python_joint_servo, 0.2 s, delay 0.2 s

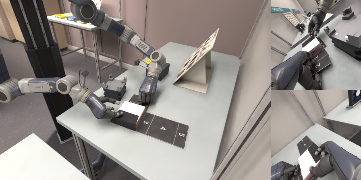R joints -33 9 -14 90 -13 -38 100, 450 175 56, 17 88 -43, 94 -28 -20, 26, tips 15 18 125, 15 74 125, 6 44 74, -10 41 66, -21 39 60. L joints 88 57 -96 82 100 -64 -74, 424 333 0, 5 -10 -99, -51 85 -11, 22, tips 16 -21 106, 17 -73 108, 6 -44 74, -10 -40 66, -21 -39 60. Torso joints 612. Base. Camera 904 -73 527, -65 48 -58, 58 82 3
right.servo_j([-0.579, 0.152, -0.249, 1.569, -0.224, -0.655, 1.753])
right.gripper.move(0.026)
right.move_thumb(0.015, 0.018, 0.125)
right.move_index(0.015, 0.074, 0.125)
right.move_middle(0.006, 0.044, 0.074)
right.move_ring(-0.010, 0.041, 0.066)
right.move_little(-0.021, 0.039, 0.060)
left.servo_j([1.533, 1.003, -1.675, 1.424, 1.752, -1.110, -1.300])
left.gripper.move(0.022)
left.move_thumb(0.016, -0.021, 0.106)
left.move_index(0.017, -0.073, 0.108)
left.move_middle(0.006, -0.044, 0.074)
left.move_ring(-0.010, -0.040, 0.066)
left.move_little(-0.021, -0.039, 0.060)
torso.move(0.612)
base.move(0.000, 0.000, 0.000)

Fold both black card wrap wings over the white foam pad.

right.servo_j([-0.576, 0.158, -0.249, 1.558, -0.208, -0.666, 1.741])
right.gripper.move(0.029)
right.move_thumb(0.015, 0.017, 0.124)
right.move_index(0.012, 0.078, 0.126)
right.move_ring(-0.010, 0.040, 0.066)
right.move_little(-0.021, 0.039, 0.059)
left.servo_j([1.471, 1.057, -1.653, 1.501, 1.748, -1.084, -1.162])
left.move_thumb(0.016, -0.022, 0.106)
left.move_index(0.017, -0.073, 0.107)
left.move_middle(0.006, -0.044, 0.075)
left.move_ring(-0.009, -0.040, 0.066)
torso.move(0.611)
